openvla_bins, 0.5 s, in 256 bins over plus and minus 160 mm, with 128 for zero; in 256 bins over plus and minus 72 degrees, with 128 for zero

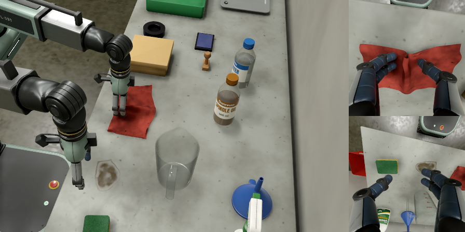R -223 129 947, -6 65 76, -9 -76 64, 61, tips 0 -40 146, 12 38 147, -12 39 147. L -172 -33 1310, -6 67 74, 10 -73 67, 44, tips 0 31 146, 12 -30 147, -12 -30 146. Camera 991, 6 -66 -75

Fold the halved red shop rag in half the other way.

128 128 128 128 128 128 124 128 128 128 128 128 128 128 128 128 137 119 118 128 128 128 93 128 128 128 128 128 128 128 128 128
